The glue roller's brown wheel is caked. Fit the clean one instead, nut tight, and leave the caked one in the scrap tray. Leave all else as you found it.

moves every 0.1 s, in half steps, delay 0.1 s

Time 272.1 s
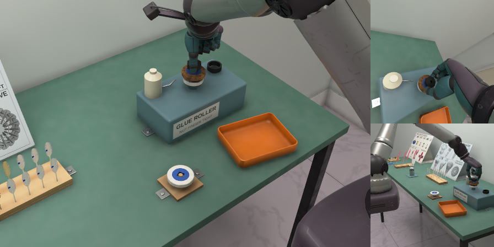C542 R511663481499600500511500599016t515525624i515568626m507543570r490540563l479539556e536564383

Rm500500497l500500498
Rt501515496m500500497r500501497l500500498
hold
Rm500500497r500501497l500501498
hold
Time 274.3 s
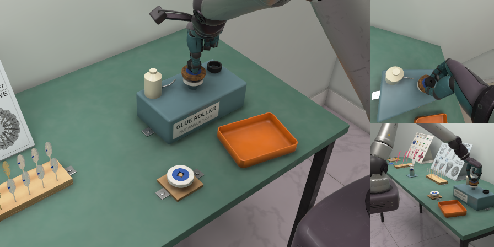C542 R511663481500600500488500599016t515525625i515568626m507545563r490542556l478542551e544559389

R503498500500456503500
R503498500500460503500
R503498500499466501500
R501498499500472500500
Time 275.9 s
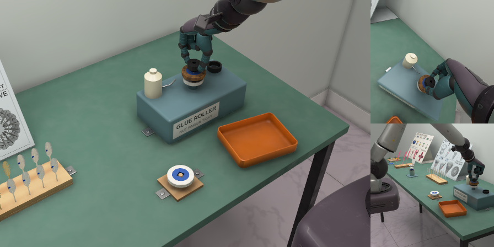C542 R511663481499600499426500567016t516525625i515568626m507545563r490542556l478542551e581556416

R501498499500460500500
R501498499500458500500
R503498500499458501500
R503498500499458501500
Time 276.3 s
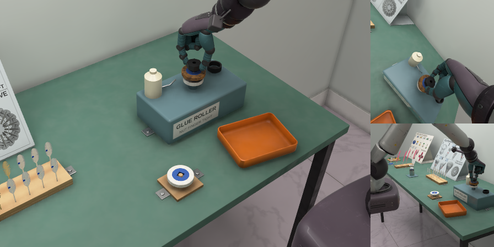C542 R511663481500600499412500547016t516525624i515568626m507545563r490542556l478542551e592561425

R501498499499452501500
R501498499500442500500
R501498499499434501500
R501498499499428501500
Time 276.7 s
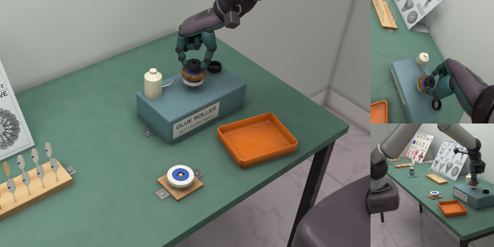C542 R511663481500600499401500516016t516525624i515568626m507545563r490542556l478542551e601570434

R501498499499430501500
R501498499501432501500t499514497r500501499l500500499
R501498499500434500500
R501498499500434500500
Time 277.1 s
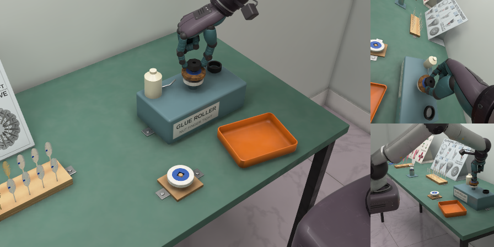C542 R511663481500600499403500474016t515525625i515568626m507545563r490543556l478542551e603581443

R501498499500436500500
R501498499500436500500
R501500499500434500500
R501500499500432500500
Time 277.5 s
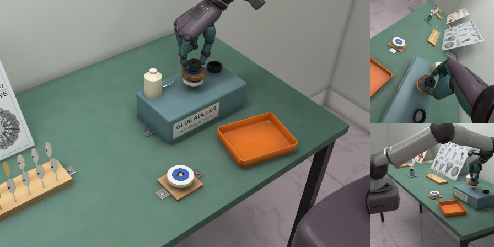C542 R511663481500600499421499439016t515525625i515568626m507545563r490543555l478542550e597590448

R501500499500432500500
R501498499499432499500
R501498499499430499500
R501500499500426500500
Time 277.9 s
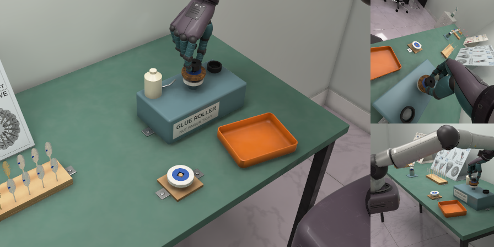C542 R511663482500600499452499412016t515525625i515568626m507545563r490543555l478542550e586597451

R501500499500424500500
R501498499501440499500
R501498499501464499500
hold
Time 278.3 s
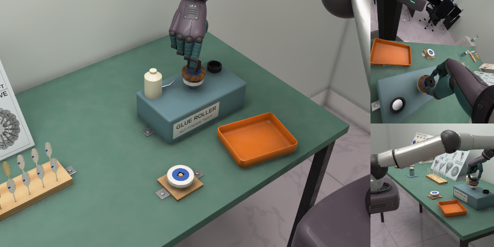C542 R511663482500600499487499401016t514525625i515568626m507545563r490543555l478542550e575602451

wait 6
R501496499t501514497
hold
R501494499
hold
hold
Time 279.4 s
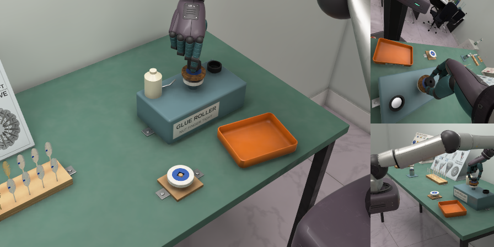C542 R511663482501600499489500401017t515525625i515569626m507545563r490543555l478542550e575602451

R501498499
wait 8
R503498500
hold
hold
hold
hold
hold
hold
hold
Rt501508498i501491498
Rt500501500i500499500
Rt500498500i500502500
Rt500496500i500504500
Rt500493500i500506500m500499502r500499502l500499501
Rt500495499i500504499m500499506r500499504l500499503
Rt500498499i500502499r500498507l501498506
Ri500499500m500500506
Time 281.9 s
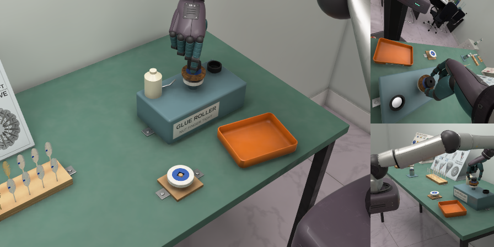C542 R511663482501600500489500401025t515519624i515575626m507543567r490542558l478541552e575602451

Ri500499500m500500506r500499502l500500502
Rr500500502l500500502
Rr500500502
hold
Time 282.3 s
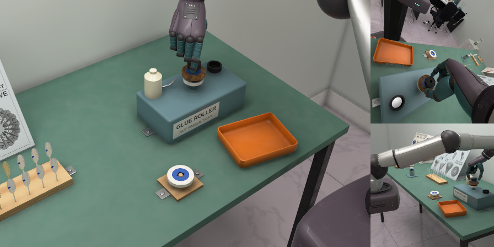C542 R511663482501600499489500401024t515519624i515574625m507543574r490541563l478540557e575602451

Rr500500502l500500502
Rr500500502
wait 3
Rt500504501i499495500
hold
Rt500504500i500495500
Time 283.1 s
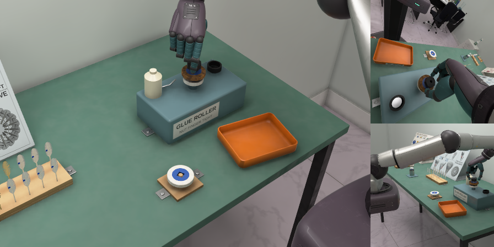C542 R511663482501600499489500401021t515521624i515571625m507543574r490541566l478539559e575602451

Rt500505500i500499500
Rt500505500
Rt501500500i500498500
Rt501504499i501493499
Rt501509497i502488497m500500497r500500497l501500498
Rt501513497i502486497
Ri502487497m500500497r500500497l501501497
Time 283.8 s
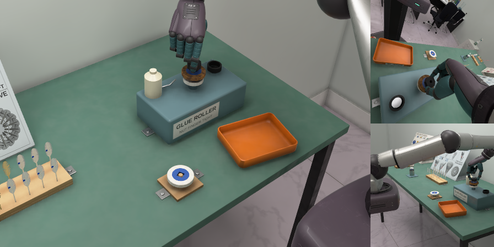C542 R511663482501600499489500401016t515525624i515568625m507543572r490541564l479539558e575602451

Ri502486496m500500497r500500497
Rm500500497l500500498
Rm500500497r500500497l500500498
Ri501487497m500500497r500500497l500500498
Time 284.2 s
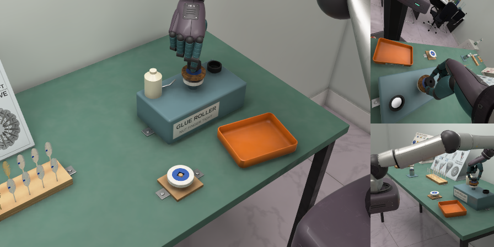C542 R511663482501600499489499401015t515525624i516568625m507543568r490541561l479540555e575602451

hold
Rm500500497r500501497l500501498
hold
hold
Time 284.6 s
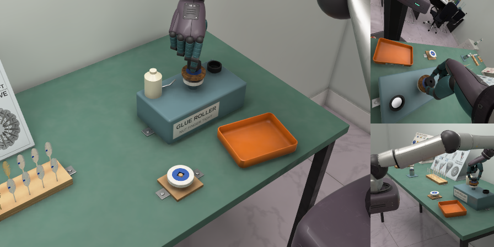C542 R511663482501600499489500401015t515526624i515568625m507543564r490541557l479541552e575602451

Rm500501498r499501499l500501498
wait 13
Rt500507499i501492499
Rt500501500i500499500
Rt500498500i500502500
Rt500496500i500504500
Rt500496500
hold
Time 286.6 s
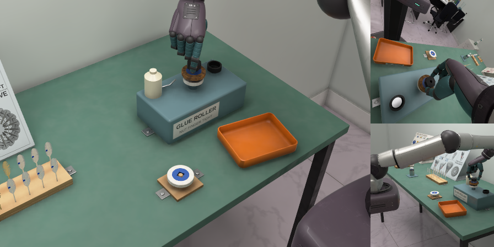C542 R511663482501600499489500401022t515521624i515573626m507544563r490542556l478542551e575602451

Rm500499505r500500502l500498504
Rm500499506r500498506l500499503
Rm499500506r500500505l501498506
Rm499500506r500499503l500500503
Rm500500505r500500502l500500503
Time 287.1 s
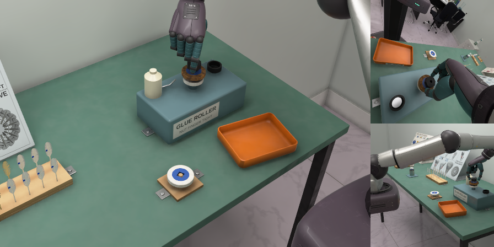C542 R511663482501600499489500401023t515521625i515573626m506544569r490541562l478540556e575602451

Rm500499503r500500502l500500502
Rm500500502r500500502
Rr500500502
Rr500500502l500500501
Rr500500502
hold
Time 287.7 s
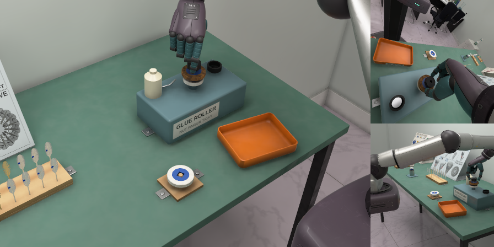C542 R511663482501600499489500401023t515521625i515573626m506543574r490541566l478540559e575602451

Rr500499501l501499501
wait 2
R501498499500512500500
R501498499500536500500
R501498499500560500500
R504498498500572500500
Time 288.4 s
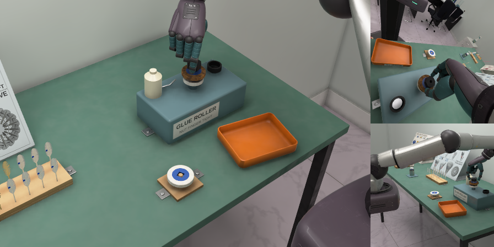C542 R511663482501600500477500403023t515521625i515573626m506543574r490540566l479539560e579600451

R503498497500572500500
R503498497500572500500
R501498499501570501500
R503498500500570503500
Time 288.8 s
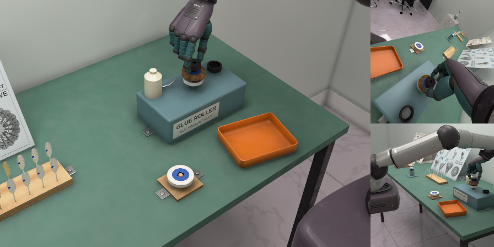C542 R511663481501600499438500421023t515521625i515573626m506543574r490540566l479539560e592593450

R503498500500568503500
R503498500500566500500
R501498499500566500500
R500498497500566500500
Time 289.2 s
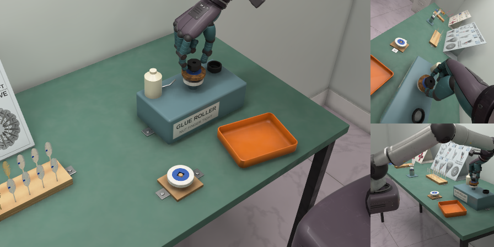C542 R511663482501600499412500452023t515521625i515573626m506543574r490540566l479539560e600584445

R501500499501566501500
R501500499501566501500
R501498499501568501500
R500498497500570500500
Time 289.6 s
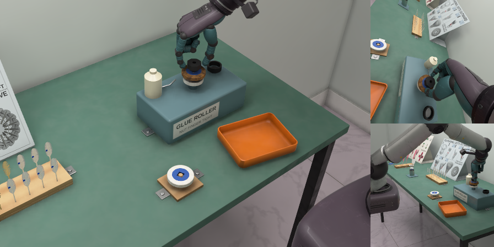C542 R511663481500600499400500491023t515521625i515573626m506543574r490540566l479539560e602574438

R503498497500572500500
R503498497501568499500
R501498499501562499500
R501498499501558499500
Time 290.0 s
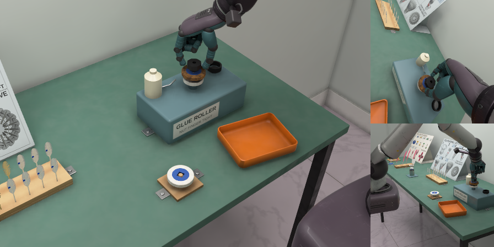C542 R511663481500600498404501528023t515521625i515573626m506543574r490540566l479539560e597566430

R501498499501554501500
R501496499501548501500
R501496499501538501500
R501498499501530499500
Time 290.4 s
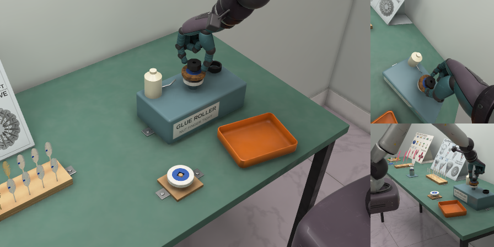C542 R511663481499600499420500560023t515521625i515573626m506543574r490540566l479539560e584557418

R501500499501528499500
R501498499501526499500
R501498499500528500500
R500498500500528500500
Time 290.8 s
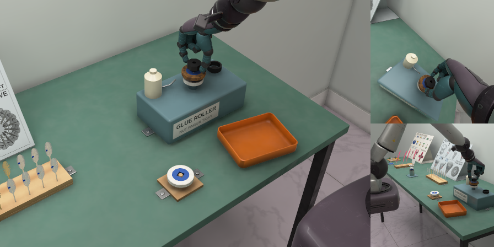C542 R511663481500600499432501573023t515521625i515573626m506543574r490540566l479539560e576554412

R501498499500528500500
R501498499501526499500
R503498500501526499500
R503498500501526499500
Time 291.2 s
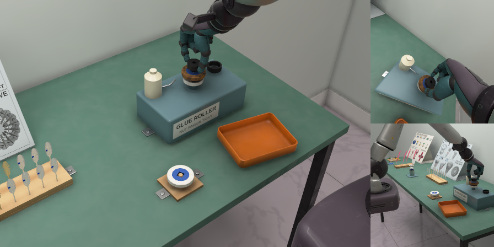C542 R511663481500600499445501583023t515521625i515573626m506543574r490540566l479539560e567553405

R503498500500528500500
R501498499500528500500
R501498499500528500500
R501500499500526500500
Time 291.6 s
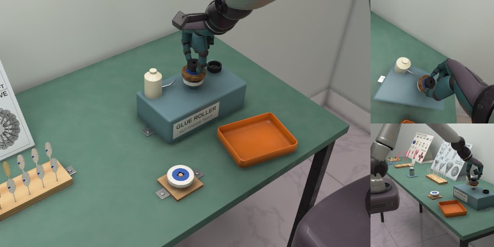C542 R511663481499600499459501591023t515521625i515573626m506543574r490540566l479539560e558554398

R503500500501526499500
R503498500501528499500
R503498500501534499500
R503498500500542500500
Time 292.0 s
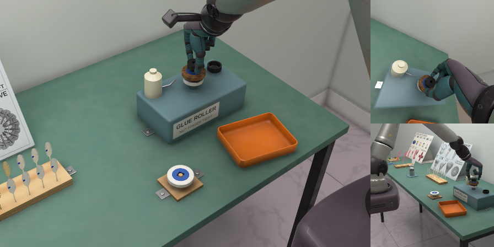C542 R511663481500600499475501597023t515521625i515573626m506543574r490540566l479539560e549557392

R503498500500548500500
R503498500500552500500
R501498499500542500500
R501500499501526499500
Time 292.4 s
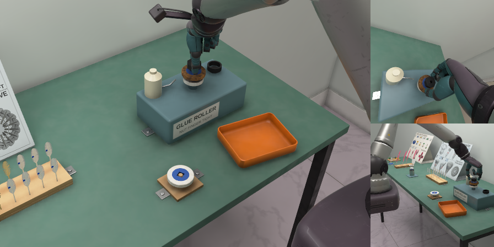C542 R511663481499600499504501600023t515521625i515573626m506543574r490540566l479539560e538563384

R503498500
hold
hold
hold
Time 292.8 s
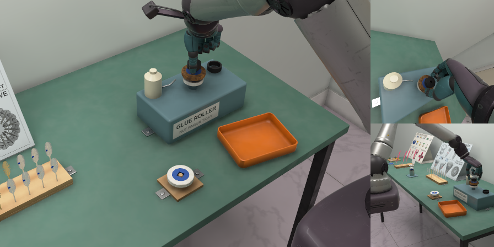C542 R511663481500600500511500599023t515521625i515573626m506543574r490540566l479539560e536564383

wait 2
Rt500505500i500493500
hold
Rt500505500i500492500
Rt500501500i500496499
